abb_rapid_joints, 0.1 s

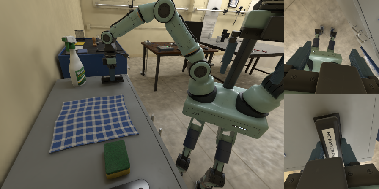R joints 69 12 -2 88 2 58 -28, 92 -629 43, 0 0 -100, -71 -71 0, 43. L joints -50 22 -2 72 -19 95 47, 294 -45 273, 0 0 -100, 0 -100 0, 94. Torso joints 280. Camera 673 -137 382, -76 -37 -53, -46 89 4
T_ROB_R: MoveAbsJ [69.4,12.4,-1.7,88.3,2.5,57.9,-28.5], vmax, fine, tool0;
T_ROB_R: g_MoveTo 42.7;
T_ROB_L: MoveAbsJ [-50.5,22.0,-2.5,72.4,-18.7,94.7,46.6], vmax, fine, tool0;
T_ROB_L: g_MoveTo 94.0;
Set_torso [280.0];

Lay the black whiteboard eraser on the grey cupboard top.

T_ROB_R: MoveAbsJ [71.1,13.3,0.0,89.1,2.0,56.0,-28.4], vmax, fine, tool0;
T_ROB_R: g_MoveTo 32.8;
T_ROB_L: MoveAbsJ [-50.5,22.0,-2.5,72.5,-18.8,94.6,46.6], vmax, fine, tool0;
